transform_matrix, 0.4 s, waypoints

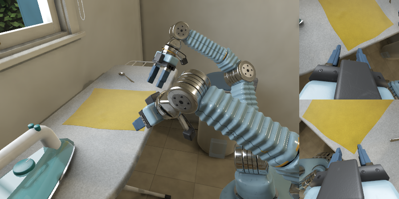R 287 -544 928, 56 7 -83, 12 -99 0, 52. L 448 -324 926, 14 -70 -70, -98 -21 2, 52. Camera 663 128 1279, -40 -78 -49, -88 48 -4
right matrix: 0.822 0.116 0.557 0.287 0.094 -0.993 0.068 -0.544 0.561 -0.004 -0.828 0.928; gripper: 0.052
left matrix: 0.160 -0.977 0.139 0.448 -0.686 -0.212 -0.696 -0.324 0.710 0.016 -0.704 0.926; gripper: 0.052

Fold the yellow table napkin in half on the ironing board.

right matrix: 0.810 0.122 0.574 0.287 0.101 -0.993 0.069 -0.554 0.578 0.002 -0.816 0.928
left matrix: 0.123 -0.984 0.127 0.449 -0.674 -0.177 -0.718 -0.341 0.729 0.003 -0.685 0.926
